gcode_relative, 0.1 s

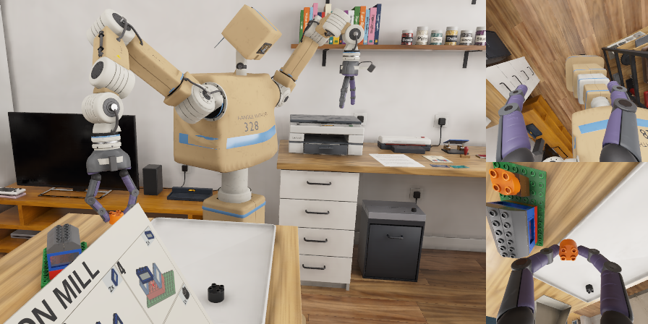R 72 -643 108, 12 -5 -99, 46 89 1, 25, tips 0 -19 145, 0 23 146. L 343 222 306, 0 0 -100, 0 -100 0, 126, tips 0 75 146, 0 -74 147. Base. Camera 731 -1225 437, -48 84 -24, 87 50 1

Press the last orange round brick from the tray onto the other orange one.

T1 G91 G1 X-21.1 Y-7.8 Z0.9 A0.0 B-0.5 C-1.5 S9.9
T2 G91 G1 X0.1 Y0.0 Z-0.3
